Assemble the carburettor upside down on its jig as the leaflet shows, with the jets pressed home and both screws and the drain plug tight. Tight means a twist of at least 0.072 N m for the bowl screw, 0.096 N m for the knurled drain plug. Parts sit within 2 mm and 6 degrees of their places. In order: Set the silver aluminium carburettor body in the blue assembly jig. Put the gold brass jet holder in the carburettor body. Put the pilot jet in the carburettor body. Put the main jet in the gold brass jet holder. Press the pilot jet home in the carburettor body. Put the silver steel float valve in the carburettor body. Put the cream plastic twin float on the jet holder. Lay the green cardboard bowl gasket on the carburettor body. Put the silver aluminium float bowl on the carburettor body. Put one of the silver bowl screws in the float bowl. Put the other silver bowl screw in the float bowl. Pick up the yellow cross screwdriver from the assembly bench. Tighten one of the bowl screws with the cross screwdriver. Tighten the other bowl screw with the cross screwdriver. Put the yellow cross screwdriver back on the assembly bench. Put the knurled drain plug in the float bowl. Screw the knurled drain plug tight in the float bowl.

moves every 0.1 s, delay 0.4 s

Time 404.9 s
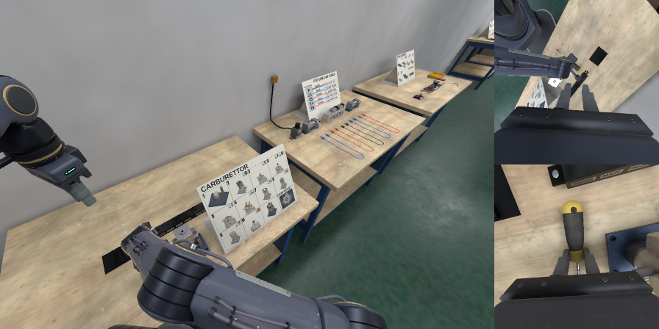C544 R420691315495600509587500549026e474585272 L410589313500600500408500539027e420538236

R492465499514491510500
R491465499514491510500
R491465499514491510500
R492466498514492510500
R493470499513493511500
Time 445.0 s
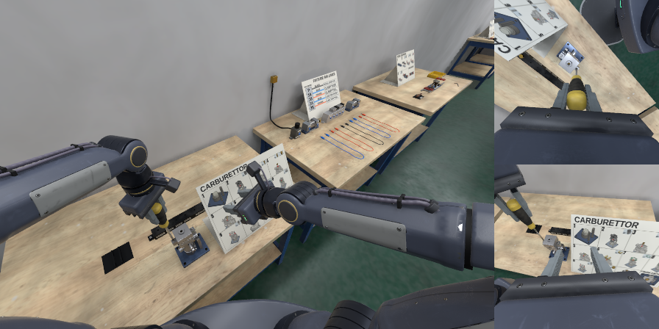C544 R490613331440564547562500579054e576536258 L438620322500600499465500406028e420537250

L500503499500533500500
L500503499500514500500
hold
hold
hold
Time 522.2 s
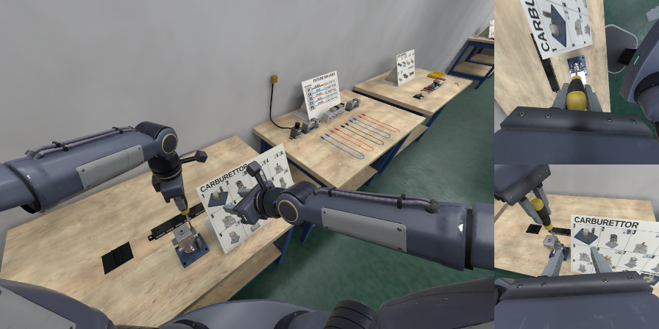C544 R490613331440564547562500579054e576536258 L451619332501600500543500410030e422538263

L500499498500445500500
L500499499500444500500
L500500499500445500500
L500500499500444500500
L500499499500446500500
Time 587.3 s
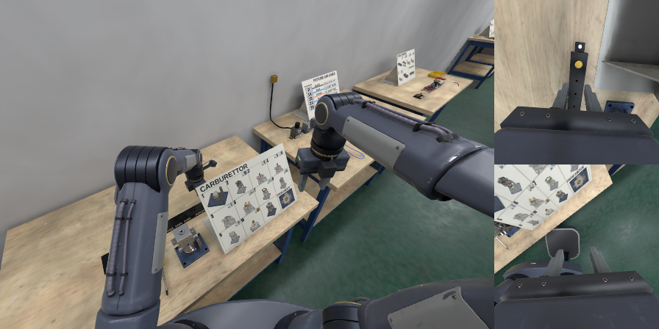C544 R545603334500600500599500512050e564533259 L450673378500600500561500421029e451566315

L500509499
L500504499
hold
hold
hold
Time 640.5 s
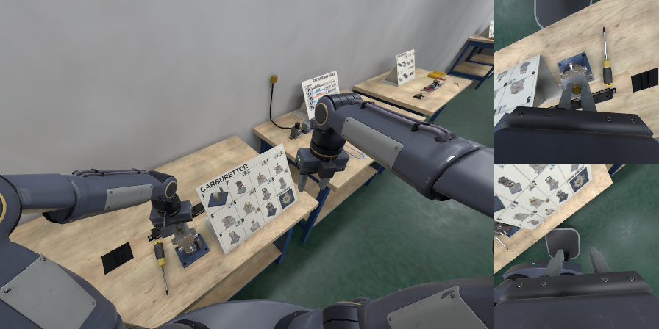C544 R545604335500600499599500512050e563533259 L444651326500600500402500482016e426539272

hold
hold
hold
L500500499500477500500
L500500499500455500500
L500500499500443501500
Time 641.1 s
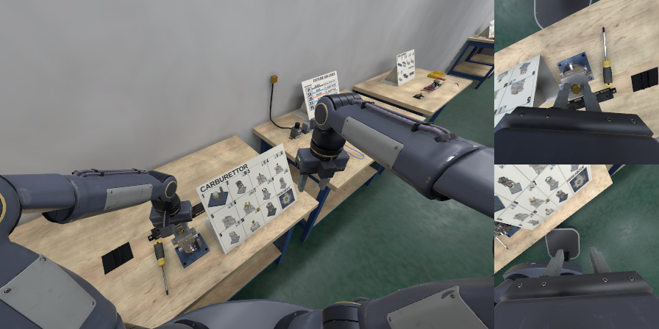C544 R545604335500600499599500512050e563533259 L444651326500600500402500482027e426539272

L500499499500443501500e512497500
L500499499500443500500
L500499499500444500500
L500500499500443500500
L500499499500442500500
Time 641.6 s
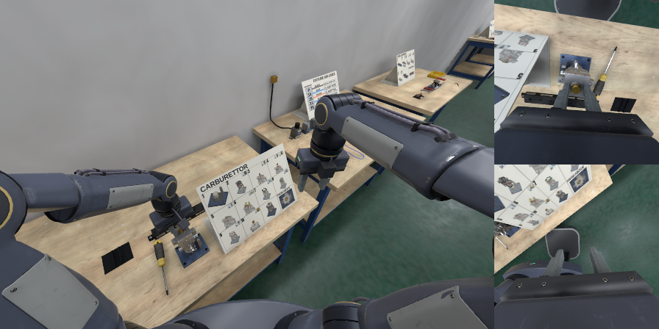C544 R545604335500600499599500512050e563533259 L444651327500600500430500429027e428538272

L500499499500443500500
L500499499500443500500e515497500
L500500499500444500500
L500499499500446501500
L500499499500464500500
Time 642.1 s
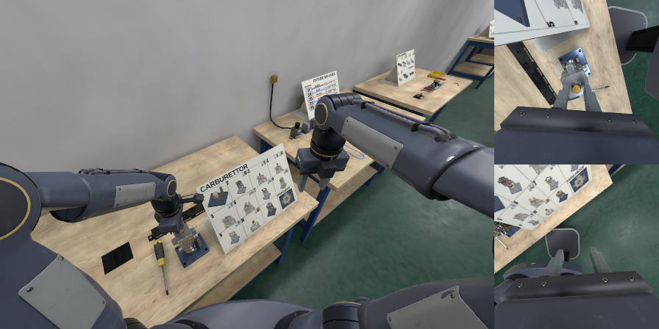C544 R545604335500600499599500512050e563533259 L444650327500600500524500403027e433537272

L500499499500486500500
hold
hold
hold
hold
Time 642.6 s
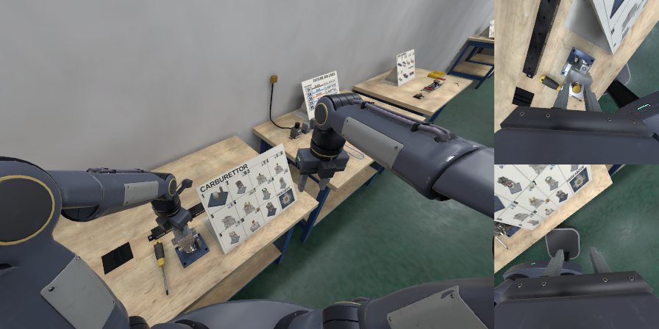C544 R545604335500600499599500512050e563533259 L444650327500600500587500451027e439536272

hold
L500500499500500500493
L501500500
hold
L500499499500500500504
L500499499
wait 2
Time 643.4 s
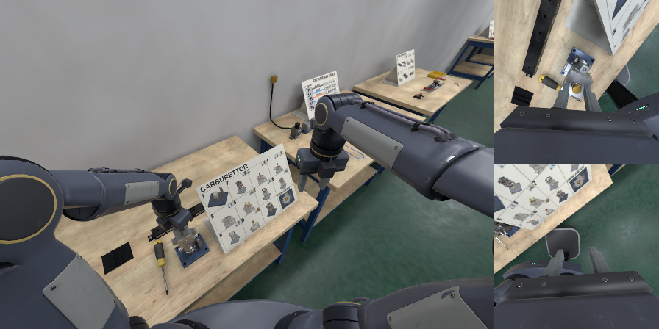C544 R545604335500600499599500512050e563533259 L444651327500600500587500451027e439536272

L500500499500500500493
hold
hold
hold
L500499499501511500500
L500499499501523500494
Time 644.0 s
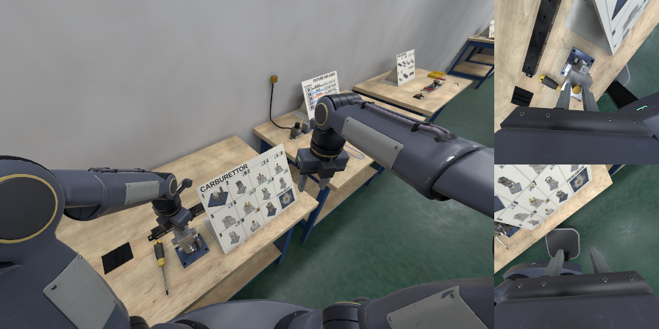C544 R545604335500600499599500512050e563533259 L444651327500600500587500451021e439536272

L500499499500529500500
L500499499500529500500
L500499499500528500500
L500499499500527500500
L500499499500518500500
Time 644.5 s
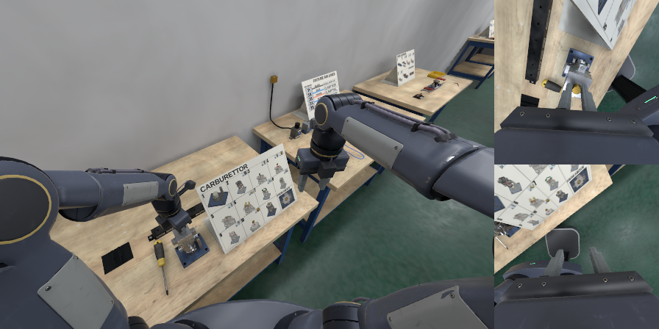C544 R545604335500600499599500512050e563533259 L445651327500600500575500434017e438536272

hold
hold
hold
L500499499500511500500
L500499499500523500500
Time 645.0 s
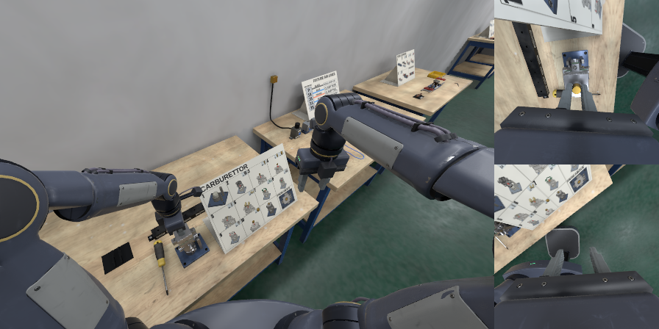C544 R545604335500600499599500512050e563533259 L445651327500600500543500410016e435537272

L500499499500528500500
L500499499500529500500
L500499499500529500500
L500499499500527500500
L500499499501518500500
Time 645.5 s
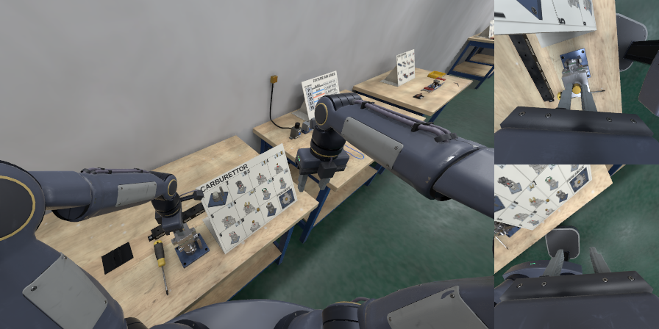C544 R545604335500600499599500512050e563533259 L445651327500600500524500403016e434537272

hold
hold
hold
L501499499500511500500
L501499499500523500500e500501501
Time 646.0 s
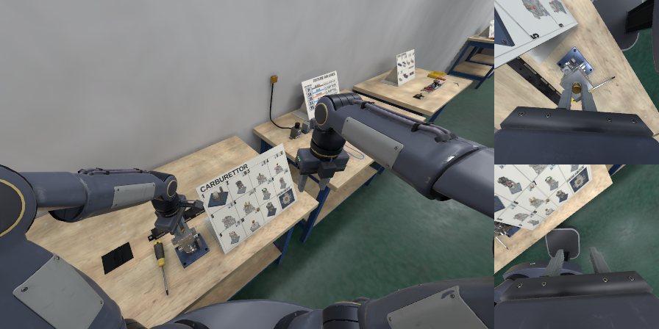C544 R545604335500600499599500512050e563533259 L444651327500600500483500401016e431538272

L500499499500529500500
L500499499500529500500
L500499499500529500500
L500499499500527500500
L500499499500517500500
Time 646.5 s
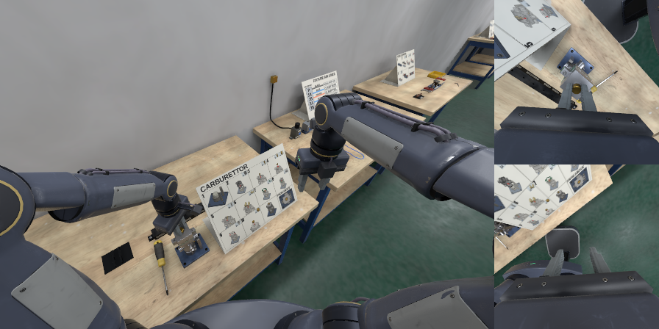C544 R545604335500600499599500512050e563533259 L445651327500600500464500407016e431538272

L500499499500507500500
hold
hold
L500499499500512500500
L500499499500523500500
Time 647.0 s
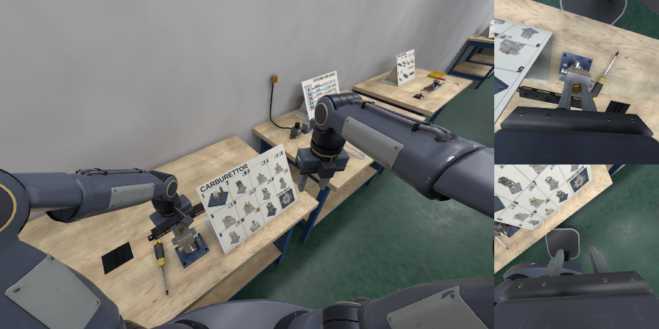C544 R545604335500600499599500512050e563533259 L445650327500600500430500428016e429538272

L500499499500528500500
L500499499500529500500
L500499499500529500500
L500500498500527500500
L500500498500517500500
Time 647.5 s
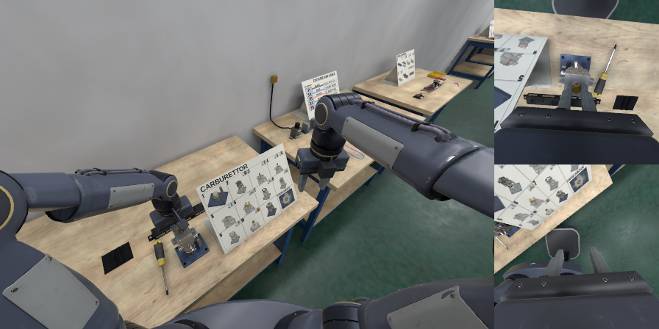C544 R545604335500600499599500512050e563533259 L445650327500600500417500444016e428538272

hold
L500499499500501500500
hold
hold
L500499499500500500490
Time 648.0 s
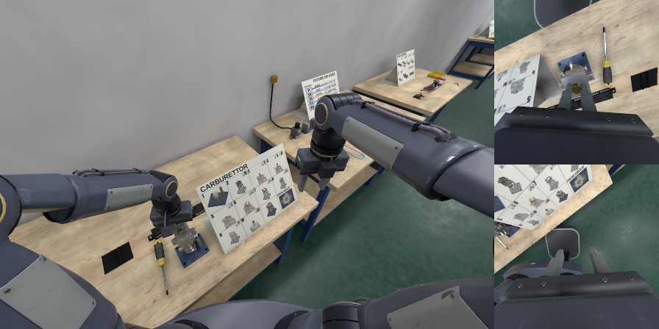C544 R545604335500600500599500512050e563533259 L444650327500600500402500482016e426539272

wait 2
L500499499500502500500
L500499499500508500500
L500499499500515500500
L500499499500519500500
L500499499500519500500
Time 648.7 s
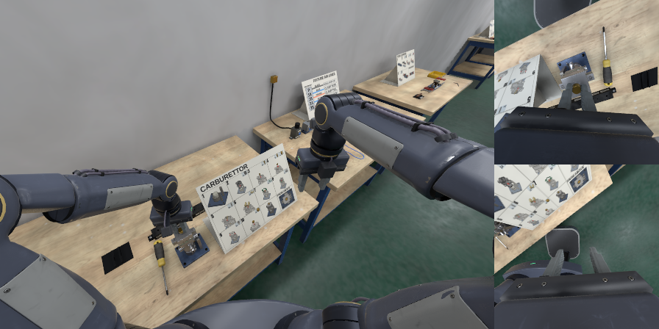C544 R545604335500600499599500512050e563533259 L445650327500600500402500482016e426539272

L500499499500513500500
hold
hold
L500500499501501500528
hold
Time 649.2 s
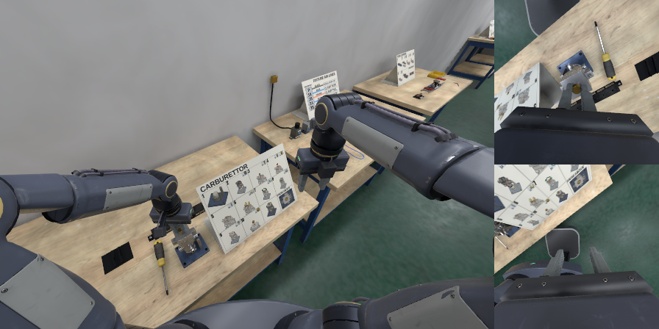C544 R545604335500600499599500512050e563533259 L444650327500600499400500505016e425539272

L500500499500501500500
hold
hold
L501499499
hold
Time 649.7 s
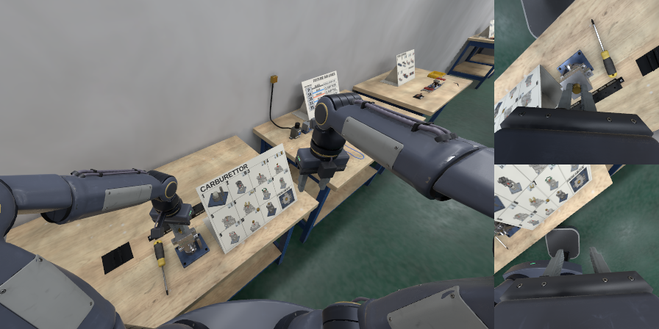C544 R545604335500600500599500512050e563533259 L444650327500600500400500509016e424539272

hold
hold
L500495499
L500491499
L500487499
L500485499
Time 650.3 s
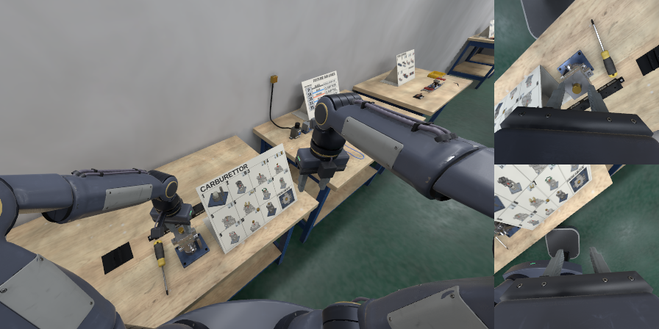C544 R545604335500600499599500512050e563533259 L445650327500600500400500510044e424539272

L500483499
L500483499
L500485499
L500488499
L500493499
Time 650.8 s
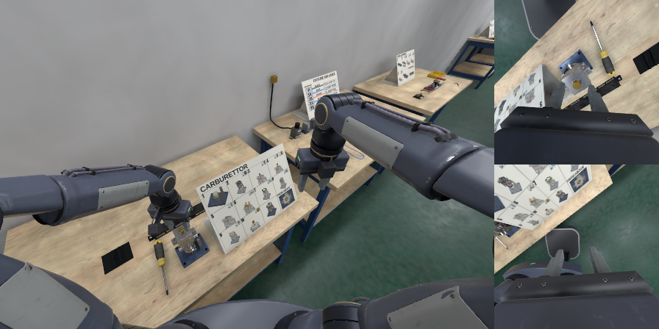C544 R545604335500600499599500512050e563533259 L445645327500600500400500510044e424539269

hold
hold
hold
L499490496500497500536
L497480492500493500500
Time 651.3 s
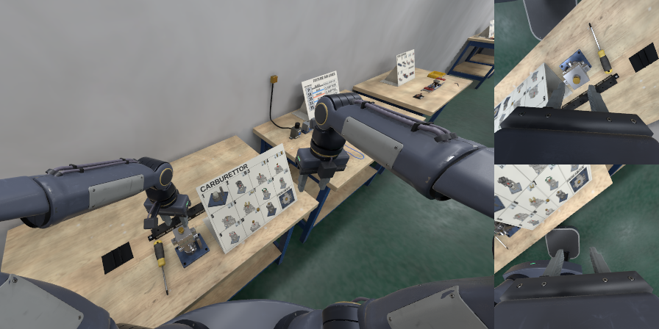C544 R545604335500600499599500512050e563533260 L444639327500600500400500510044e423538265

L493471486500488500500
L490467480500485500500
L488468474500484500500
L486471469500484500500
L484476466500484500500
L483480465500484500500
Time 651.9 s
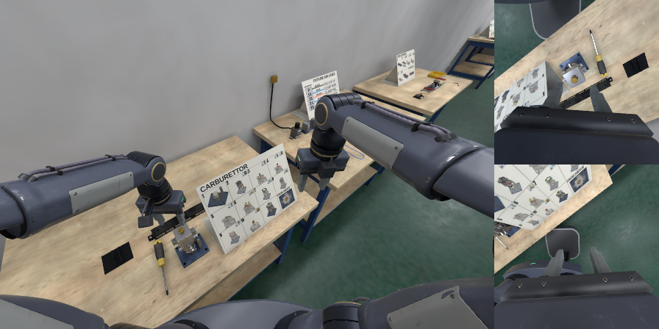C544 R545604335500600499599500512050e563533259 L443631323500600500400500498060e422537258

L483481464499484500500
L483482464499484500500e494512458
L486484469499487501500
L490488476499490501500
L494492484499493500500
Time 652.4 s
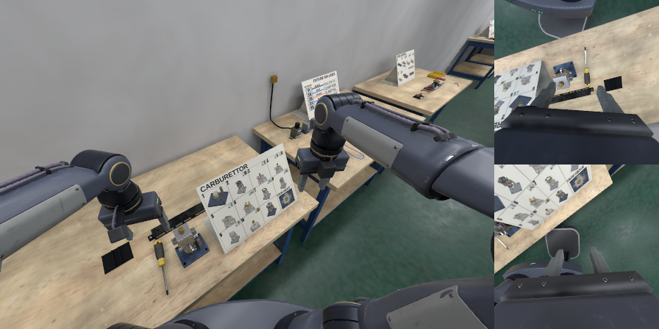C544 R545604335500600499599500512050e563533260 L435618307500600501405501470080e419538235

L497495490500496500500
L499497495
hold
hold
L500500499
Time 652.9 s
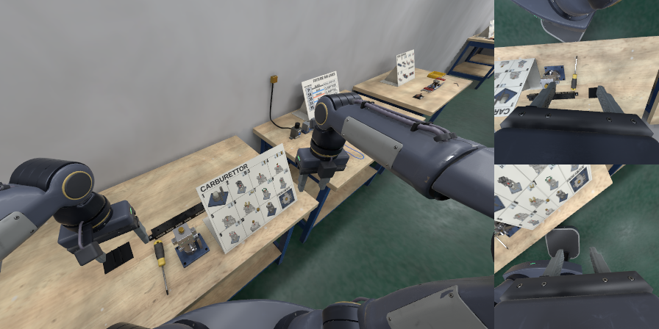C544 R545604335500600499599500512050e563533260 L429611295500600500412500452080e417544219

hold
hold
hold
hold
hold
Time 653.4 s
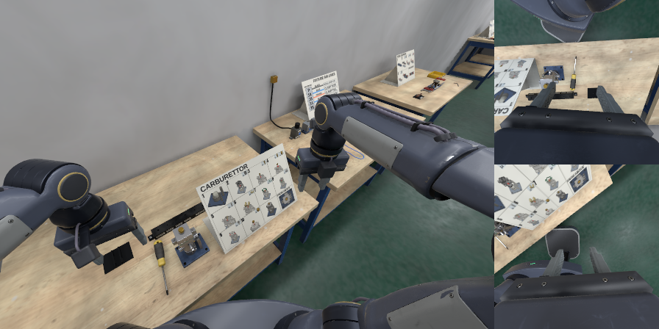C544 R545604335500600500599500512050e563533260 L429611294500600500413500451080e417544217

hold
hold
hold
hold
hold
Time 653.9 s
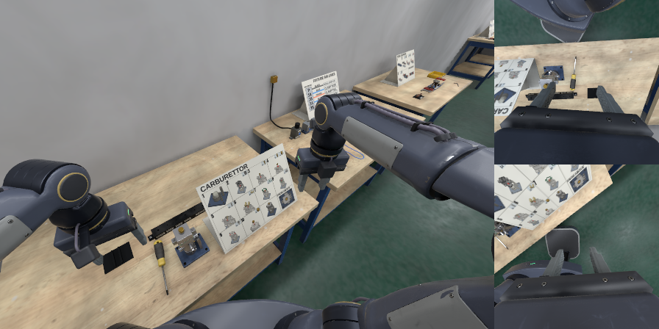C544 R545604335500600500599500512050e563533260 L429611294500600500413500451080e417544217

done
